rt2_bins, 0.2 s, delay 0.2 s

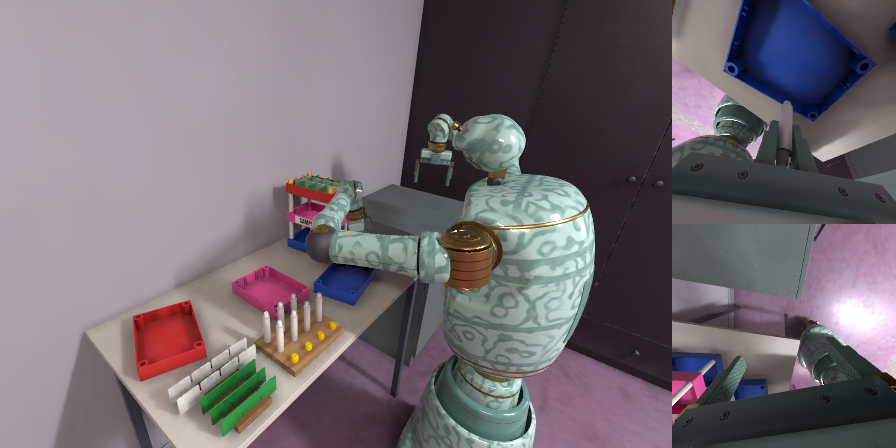R 398 -384 302, 0 0 -100, -94 -34 0, 110. L 455 14 141, -26 -13 -96, 48 -88 -1, 17. Base. Camera -13 863 679, 52 -75 -42, -81 -58 4

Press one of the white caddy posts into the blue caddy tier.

0 128 128 128 128 128 128 0 128 109 118 128 127 117 255 128 128 128
